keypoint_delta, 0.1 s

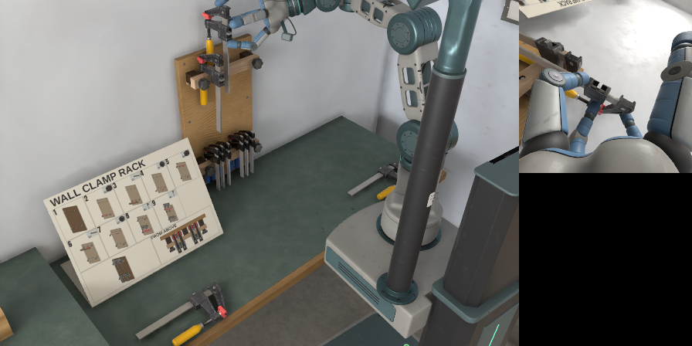R -81 546 1333, -96 23 -16, -27 -91 31, 83, tips 0 -50 157, 123 0 139, 0 52 157, -28 0 160. Base. Camera 1119, 0 61 79, 100 0 0

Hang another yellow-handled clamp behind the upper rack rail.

R501505499496487505504513495t500522495i499500500m501463488r505500499 B500500500
